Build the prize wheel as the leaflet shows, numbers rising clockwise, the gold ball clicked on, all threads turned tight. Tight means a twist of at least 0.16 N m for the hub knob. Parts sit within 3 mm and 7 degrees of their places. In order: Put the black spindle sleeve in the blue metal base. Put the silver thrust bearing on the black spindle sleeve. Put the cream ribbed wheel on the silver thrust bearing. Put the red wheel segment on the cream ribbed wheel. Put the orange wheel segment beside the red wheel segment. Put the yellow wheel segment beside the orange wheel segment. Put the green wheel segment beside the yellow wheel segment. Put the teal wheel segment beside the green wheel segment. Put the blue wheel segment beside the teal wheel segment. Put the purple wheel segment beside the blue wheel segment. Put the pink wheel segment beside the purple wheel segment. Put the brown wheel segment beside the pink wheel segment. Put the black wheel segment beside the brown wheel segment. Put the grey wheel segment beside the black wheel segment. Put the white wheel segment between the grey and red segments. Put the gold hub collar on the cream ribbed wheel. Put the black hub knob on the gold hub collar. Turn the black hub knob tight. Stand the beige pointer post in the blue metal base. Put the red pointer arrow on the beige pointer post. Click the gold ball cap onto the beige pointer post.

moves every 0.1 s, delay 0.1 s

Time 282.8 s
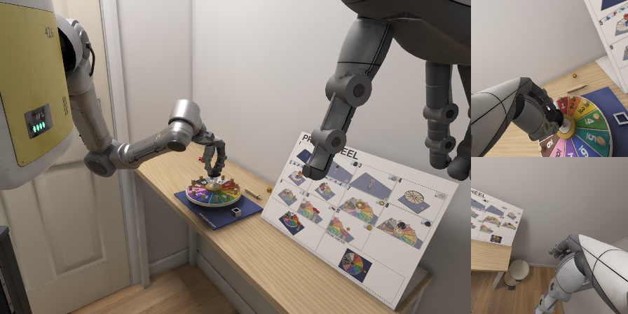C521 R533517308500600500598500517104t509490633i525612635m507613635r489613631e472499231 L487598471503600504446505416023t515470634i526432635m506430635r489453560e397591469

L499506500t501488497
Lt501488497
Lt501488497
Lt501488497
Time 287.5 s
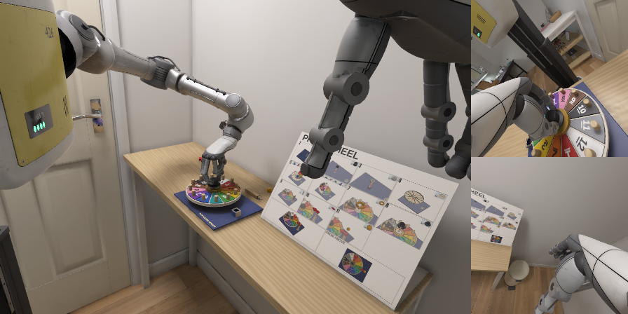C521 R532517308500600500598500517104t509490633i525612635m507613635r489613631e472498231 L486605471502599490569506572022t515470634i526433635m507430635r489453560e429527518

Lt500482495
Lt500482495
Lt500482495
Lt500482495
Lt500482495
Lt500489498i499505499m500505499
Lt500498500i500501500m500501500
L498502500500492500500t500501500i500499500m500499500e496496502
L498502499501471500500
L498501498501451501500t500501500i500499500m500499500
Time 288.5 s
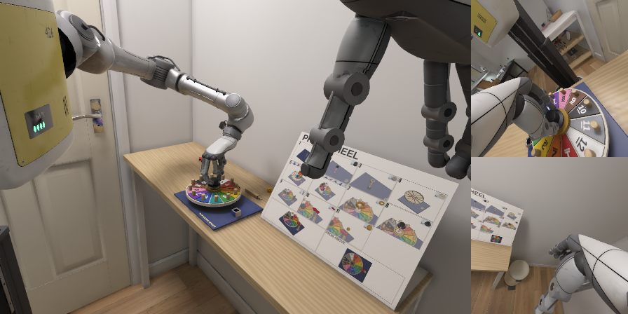C521 R533517308500600500598500517104t509490633i525612635m507613635r489613631e472499231 L486606471503599490562506578025t515471634i526431635m506429635r489453560e426525520

L498500499501443501500i500499500m500499500
L498500499501444501500t499504500i500496500m500496500
L499500498501448500500t499506500i499490500m500493500r500502504e466476506
L500500498501452500500i499490500m500493500r500503507
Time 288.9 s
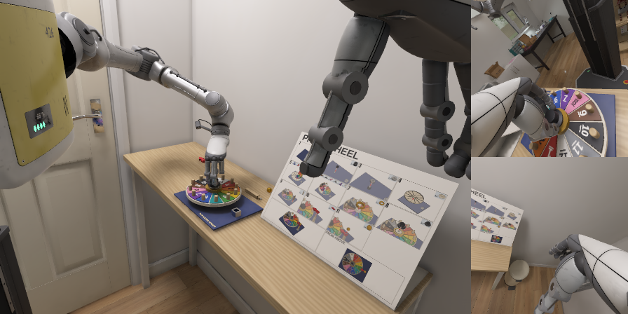C521 R532517308500600500598500517104t509490633i525612635m507613635r489613631e472499231 L486606471505600496499504600029t515473635i526430635m507427635r489453560e412519524

L500498498500456500500t500501500m500496500r500503507e472492501
L499498496499460500500i500499500m501500500r500501506e465517497
L498498495499461499500i500502500m500502500r500500504e459539491
L499499495499456499500e452567480
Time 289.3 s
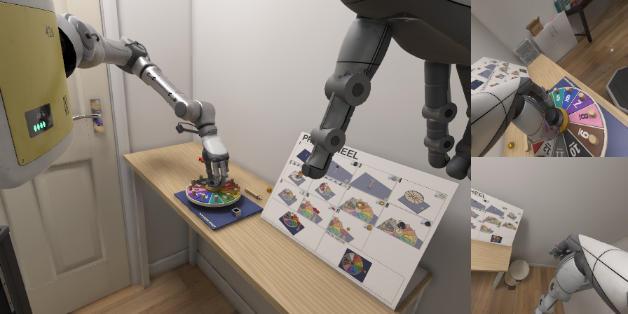C521 R533517308500600500598500517104t509490633i525612635m507613635r489613631e472499231 L486606470504600501434501575040t514477634i525420635m507421635r489457569e396521524

L500499498500448499500e453588465
L500499501500442500500r500500501
L500498502500440500500
L500499501500441500500
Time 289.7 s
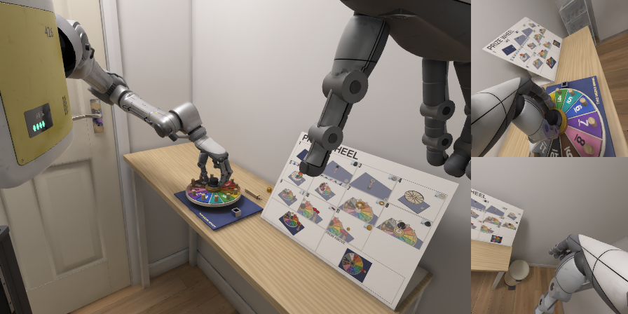C521 R532517308500600500598500517104t509490633i525612635m507613635r489613631e472498231 L486606470501600502402501522038t514476634i525422635m507422635r489456571e383547514

L500499500500441500500t500498500i500501500
L500499500499441500500t501495500i500504500m500504500
L499499499499442500500t501494500i500505500m500505500
L499499499500458500500t501494500i500505500m500505500
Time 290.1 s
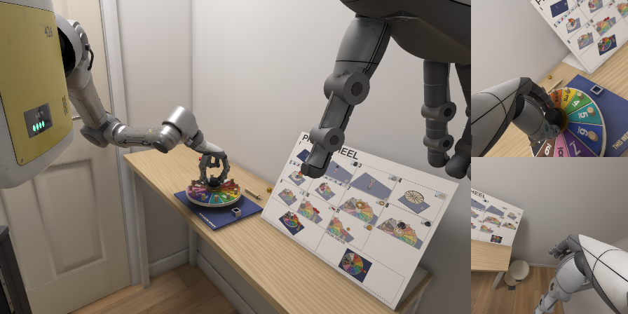C521 R533517308500600500598500517104t509490633i525612635m507613635r489613631e473499231 L486606470500600500419500441035t514475635i525424635m507423635r489456571e387578490

L499499499501480500500t501495500i500505500m500499500
Lt501495500i500505500
Lt500499500i500501500m500502500
L498500501500516501500t500494498i500504499m500505499r500500499e489488520
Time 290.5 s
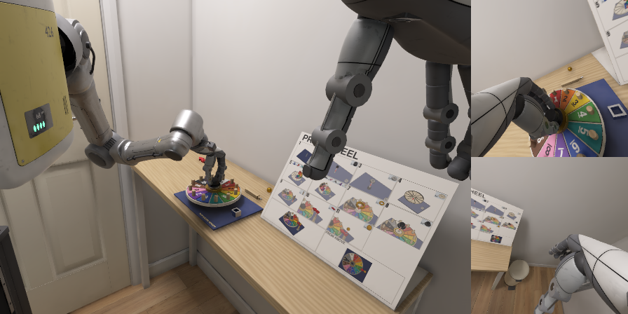C521 R533517308500600500598500517104t509490633i525612635m507613635r489613631e472498231 L487606470500600500446500416026t515469635i526428636m507425635r489456571e395587477

L499500501500539501500t500493498r500500497
L499500500500554500500t501492498i499506499m500506499e461451557
L498500500499558499500t501492498i499505499r500500497
L498500500499559499500t501491498r500500497
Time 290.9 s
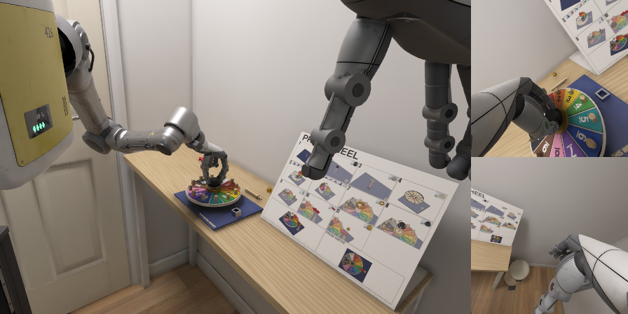C521 R533517308500600500598500517104t509490633i525612635m507613635r489613631e472499231 L487606470499600501415500448025t515469634i526430636m506426635r489456569e386576492

L499500499499559500500t501490498
L499501498499559500500t501490498r500499498
L499501498498558501500t501489497m500505498r500499498
L498500500498554501500
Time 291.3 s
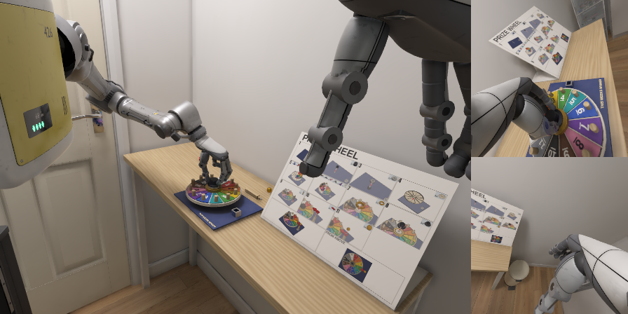C521 R532517308500600500598500517104t509490633i525612635m507613635r489613631e473499231 L487606470500600502408499540024t515470635i525431635m506427635r489456566e389535520

L498500502498549500500t501487497i500501500e545442520
L499500502499547500500
L500500500499551500500t501488497i500502499
L500500499499556501500
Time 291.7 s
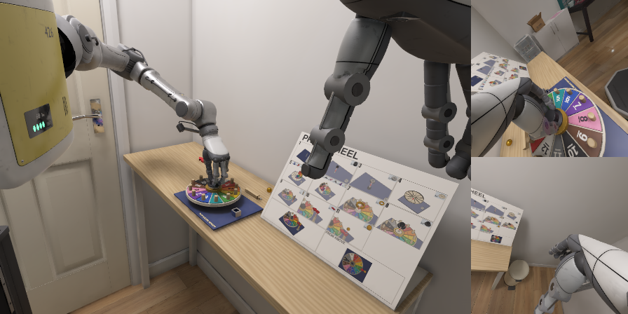C521 R532517308500600500598500517104t509490633i525612635m507613635r489613631e472499231 L486606470500600502457498590024t515469634i526430636m506426635r489455564e406520524

L500499498499559501500t501488497i499504499m500507499r500500499
L500499498499559501500t501486496i499504499
L500499497499559501500t501485496i499505499m500507498r500499499
L500499497500552501500t501490497i500503499m500505498
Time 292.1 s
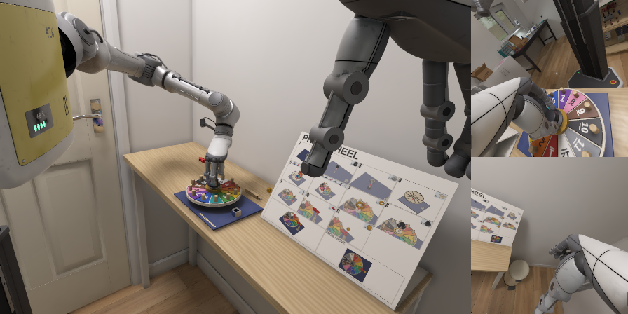C521 R533517308500600500598500517104t509490633i525612635m507613635r489613631e472499231 L486606471501600500527500596024t515469634i525431635m506427635r489455564e419526521

L500499497501531501500t500497500i500501500m500501500r500500501
L500499497501505501500t500501500i500499500m500499500r500501501
L499499497500475500500i500498500m500498501
L499500498500453500500m500497500
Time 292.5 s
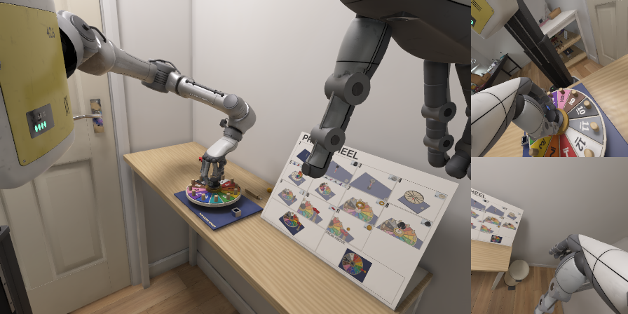C521 R533517308500600500598500517104t509490633i525612635m507613635r489613631e472498231 L487606471500600500566500575025t515471635i526431635m506428635r489455564e430530518

L498500500500443500500t500499500i500498500m500497500e456484512
L498500500500441499500t500502499i500496500m500495500
L498500500500441499500t499505499i500494500m500495500r500501502
L499499500500443498500i500495500m500497500r500501505
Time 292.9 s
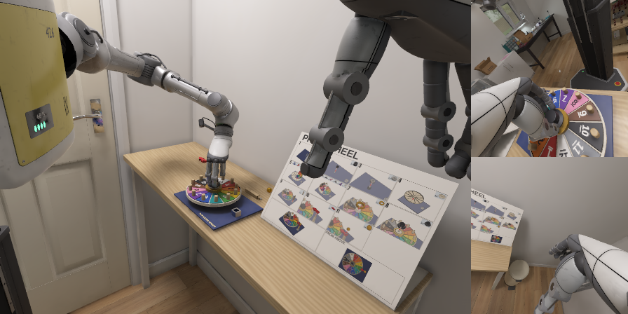C521 R532517308500600500598500517104t509490633i525612635m507613635r489613631e472498231 L487606470499600501499499600031t515473635i526428635m506424635r489455564e414524523

L499498498499447498500t500503500m501500500r500501505e459498500
L499498495499451498500i500498500m500502500r500500504e451534490
L499499496499449498500t500499500e447567476
L499499500500444498500m500501500r500500502e451584462
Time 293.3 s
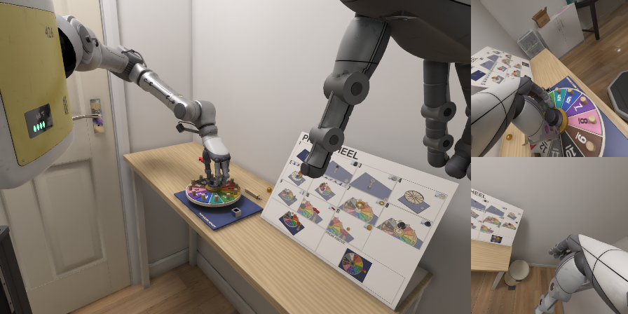C521 R533517308500600500598500517104t509490633i525612635m507613635r489613631e472499231 L486606470498600501430498572039t514477634i526423635m507421635r489457570e396525523

L499499501501441498500
L500499501501440498500
L500499500501440499500
L500499500502441500500m500501500
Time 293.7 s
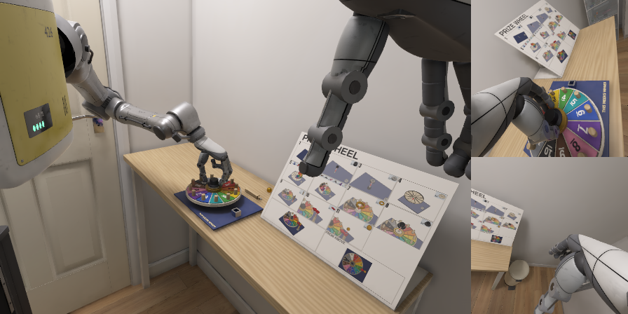C521 R532517308500600500598500517104t509490633i525612635m507613635r489613631e472499231 L486606470499600499400499499038t514477634i526422635m507422635r489457571e380559506

L500499500502441500500t501496500i500504500m500505500
L500498499502443500500m500505500e547550441
L499498498501460500500t501496500i500504500m500505500
L499499498501482501500t501496500i500504500m500500499
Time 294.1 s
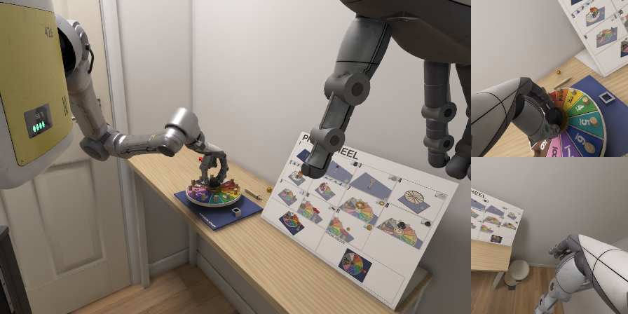C521 R533517308500600500598500517104t509490633i525612635m507613635r489613631e473499231 L486606470500600499434500425032t515474634i526425635m507425636r489457571e391585480

Li500504500m500500499
Lt501497500i500504500
L498500500500500500500t501497500i500499500
L499500500t501497500
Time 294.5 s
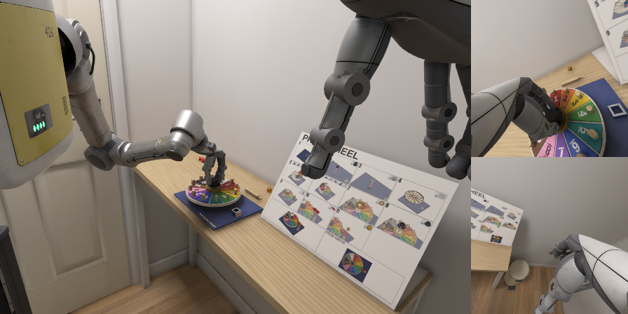C521 R532517308500600500598500517104t509490633i525612635m507613635r489613631e472498231 L486606470500600500446500416027t515470634i526428636m507425635r489457571e395588475

Lt500497500
L499500500500505500500t500501500i500501500
L499500501500525500500t500495498i499504499m500503499r500500499
L499500501500546500500t501491498i499506499m500505499r500500497e464462550
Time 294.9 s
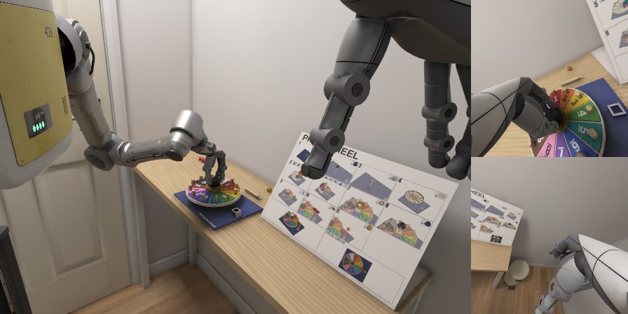C521 R533517308500600500598500517104t509490633i525612635m507613635r489613631e472499231 L486606470500600500444500417026t515468634i526426635m507425635r489457571e395588476

L498500501499556500500t500494498i499503499m500503499
L498500501499558500500t500493499m500503500r500500497
L499500501499558499500t500493498i500502499m500504499r500500497
L499500500499559499500t500492498
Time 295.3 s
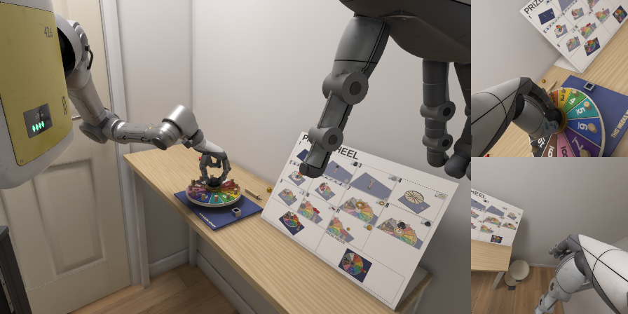C521 R532517308500600500598500517104t509490633i525612635m507613635r489613631e472499231 L486606470499600501401499485025t516468634i525429635m507425635r489457568e381561505

L499500499498559500500t500491498i500503500m500504499r500499497
L499500500498557500500t500490497i500502500
L500500501498553500500t501489497i500501500r500499498e547426532
L500500502499549500500t501488497
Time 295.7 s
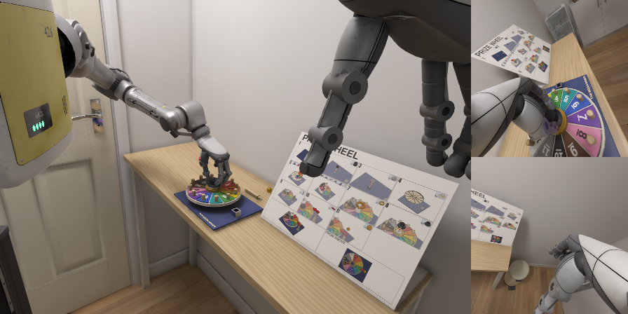C521 R532517308500600500598500517104t509490633i525612635m507613635r489613631e473499231 L486606470499600501417499556024t515469634i525431635m506426634r489456565e390534520

L500499501500550500500t501488497r500499499
L500499500499555500500t500489497
L501499499499558501500t500489497m500505499
L501499498499559501500t500487497i500502500r500500499
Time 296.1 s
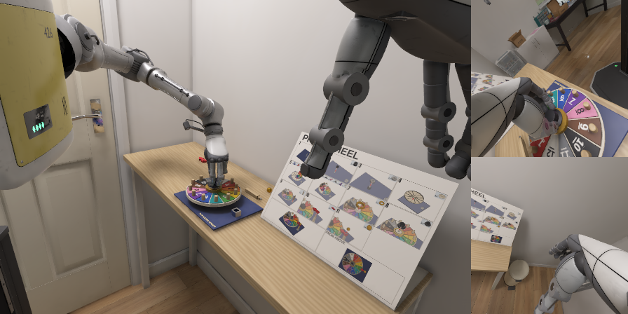C521 R532517308500600500598500517104t509490633i525612635m507613635r489613631e473499231 L486606471501600501486499599024t515468634i525430635m507426635r489455563e412525523

L500499497500558501500t501486497i500503500m500505499
L500499497500558501500t501487497
L500499497500542501500t500494498i500501499m500502499
L500499496500519501500t500500499i500499500m500499500r500500501
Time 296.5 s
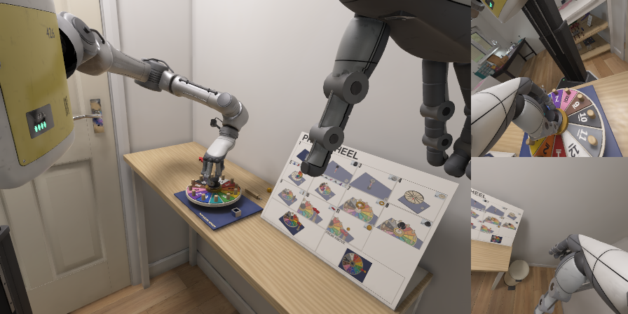C521 R533517308500600500598500517104t509490633i525612635m507613635r489613631e472499231 L486606471501600500555500583024t515469634i526431635m507427635r489455563e426530519

L499499497501489500500i500498500
L499499497501462500500t500499500m500497501
L498499499500447500500t500499500i500498500m500497500
L498499500499442500500t500499500i500497500m500497500
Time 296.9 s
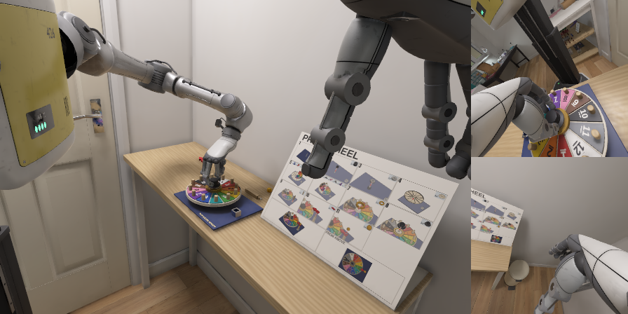C521 R533517308500600500598500517104t509490633i525612635m507613635r489613631e472499231 L487606470500600501549499587028t515472634i526429635m507426635r489455563e425530519

L498500501500441499500t500500499i500496500m500497500e454480509
L499500501500441499500
L499499500500445499500m500501500
L499499498499449498500t500503500i500498500m500501500r500501503e455517494
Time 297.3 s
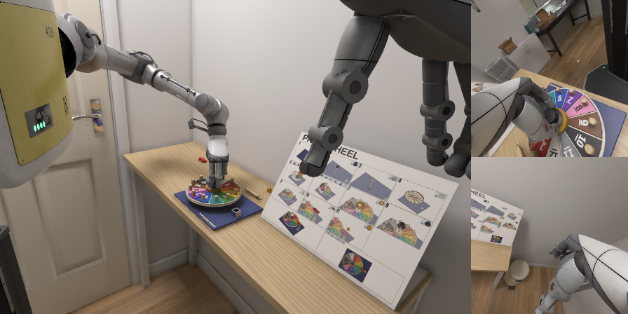C521 R532517308500600500598500517104t509490633i525612635m507613635r489613631e472498231 L486606471498600501459498591033t515473633i526425635m507422635r489455563e403521524

L499498496499450498500r500501504e447553481
L499499498500446498500i500498501r500501505e447578467
L499499501501442498500t500501501m500499501r500501504
L500499502501441498500t500501501i500499500r500501503
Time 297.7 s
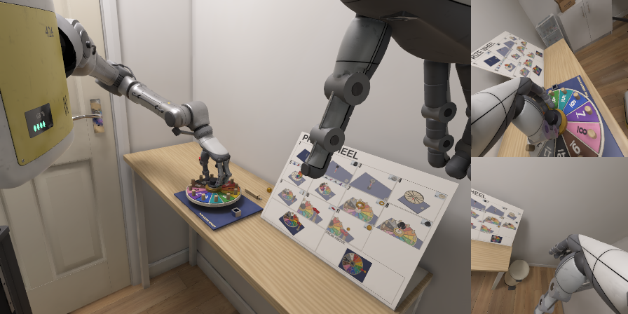C521 R532517308500600500598500517104t509490633i525612635m507613635r489613631e472499231 L486606470498600499408499540036t514475633i526423636m507423635r489456568e383547514

L500498501502441499500r500500502
L501498500502441499500
L500499500502440499500t501497500i500504500m500503500r500500501
L500499500501441500500t501494500m500506500
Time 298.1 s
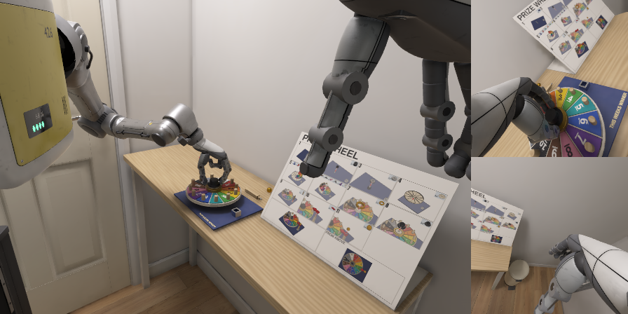C521 R532517308500600500598500517104t509490633i525612635m507613635r489613631e473499231 L486606470500600499405499468038t514476634i526423635m507422636r489456571e381572495

L499499499501450501500i500505500
L499499498501471501500t501495500i500505500m500506500
Lt501496500i500505500m500501499
Lt501496500i499500500
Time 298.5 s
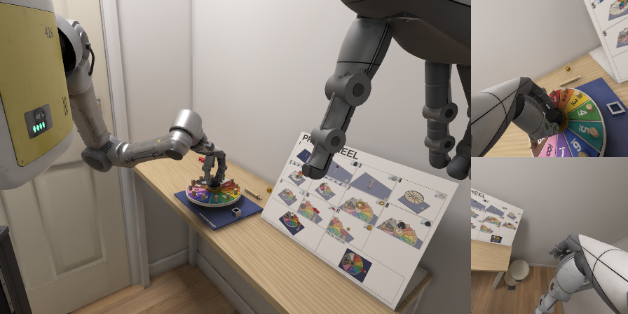C521 R533517308500600500598500517104t509490633i525612635m507613635r489613631e473499231 L487606470500600499445500417028t515470634i526428635m507425637r489457571e394589474

L498500501501508500500t500499499i499502499m500504498
L499500501500530500500t500494498i499505498m500507498r500500499e475478533
L499500501500549500500t500494498r500500497
L498500501499557500500t500493498m500505499
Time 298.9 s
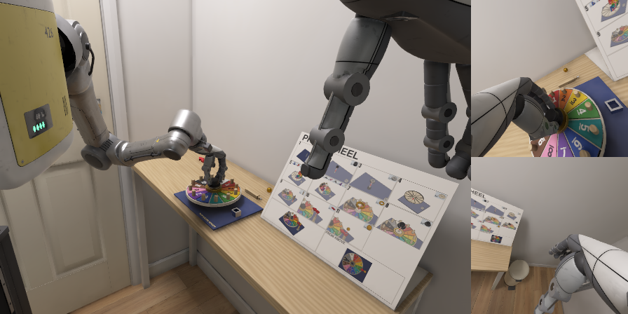C521 R533517308500600500598500517104t509490633i525612635m507613635r489613631e472498231 L487606470499600501425500434025t515469634i525429635m507426635r489457571e387581485

L497500500499558500500t500492498i500504500m500505499r500500497e471436563
L498500500499558500500t500491498r500499497
L498500499499558500500t500492498m500506499
L498500499498559500500
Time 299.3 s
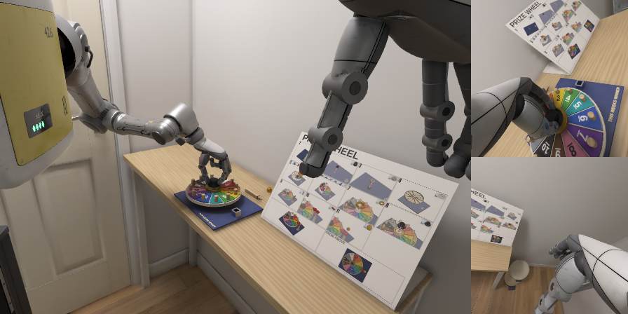C521 R532517308500600500598500517104t509490633i525612635m507613635r489613631e472499231 L486606470499600501401499511024t515469634i526430635m507426635r489456566e382552511

L498500499498557500500t501491498i499503499r500499498
L498500501498553500500t501492498e547431530
L499500502499550501500
L499500502500553501500
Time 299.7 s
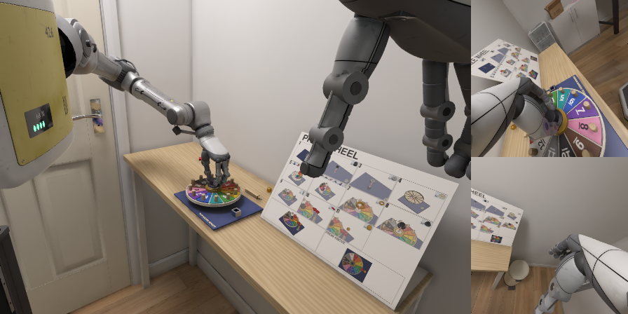C521 R533517308500600500598500517104t509490633i525612635m507613635r489613631e472499231 L486606470500600501431499573024t515470634i525431635m507427635r489455565e395528523

L499500500499556501500t500493499r500501501
L499500500499558501500
L499499499499559501500t501492498
L500499499500559501500t501490498
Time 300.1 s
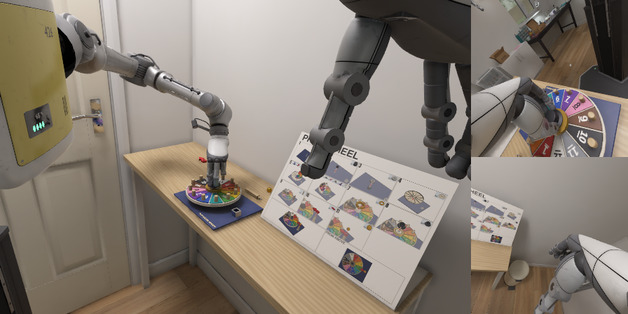C521 R533517308500600500598500517104t509490633i525612635m507613635r489613631e472499231 L486606470501600501502499600025t515470634i525432635m507427636r489456565e412527522

L500499499500555501500t501492499m500504499
L500499498500536501500t500497500i500501500m500501500
L500499498501511501500t500501500i500499500m500499500
L499500498501480500500m500498500
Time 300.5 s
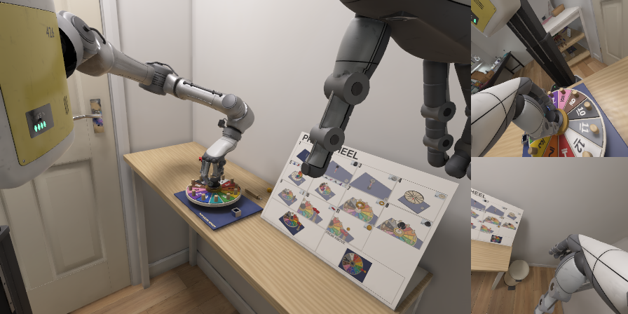C521 R533517308500600500598500517104t509490633i525612635m507613635r489613631e472498231 L486606471500600499567500574024t515471635i525432635m507428636r489456565e428532517

L499500499500456500500i500498500m500497500
L498500500500444500500t500500499i500498500
L498499500500442500500t500502499i500496500m500496500
L499499500500441499500t499504499i500494500m500495500r500500502
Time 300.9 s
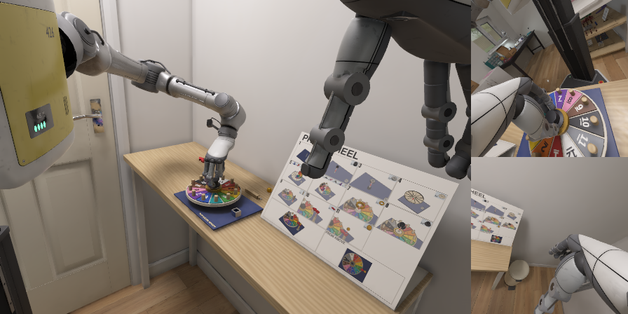C521 R532517308500600500598500517104t509490633i525612635m507613635r489613631e472498231 L486606470499600501524499597029t515473634i525430635m507426636r489456565e418530520

L500500501500442499500t499504500i500494500m500497500r500501504
L499499500500445498500r500501504e458495500
L499499497499448498500t500500501r500500504e452528489
L499498496499448498500r500500502e447564473
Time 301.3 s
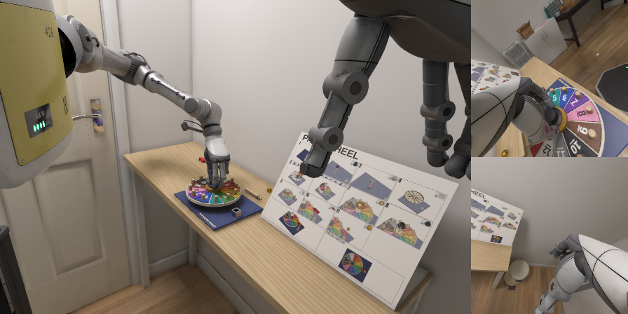C521 R532517308500600500598500517104t509490633i525612635m507613635r489613631e472498231 L486607471498600501446498584038t514477634i525423635m507422636r489457569e400525523

L499499499500444498500t500499500e452584458
L499498502501441498500r500500501
L500499502502440498500
L500499501502441499500
